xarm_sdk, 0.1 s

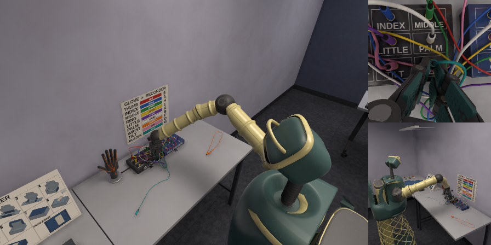R 926 -90 66, 28 -9 -96, -30 -95 0, 11. Base. Camera -9 565 1152, 58 -58 -58, -70 -72 3
arm.set_servo_cartesian([926.0, -89.9, 66.4, 179.8, -17.0, -17.2])
arm.set_gripper_position(81)
base.move(0.0, 0.0, 0.0)

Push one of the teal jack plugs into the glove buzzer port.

arm.set_servo_cartesian([925.8, -89.2, 68.0, 179.9, -17.0, -17.3])
arm.set_gripper_position(188)
base.move(-0.1, 0.0, 0.0)
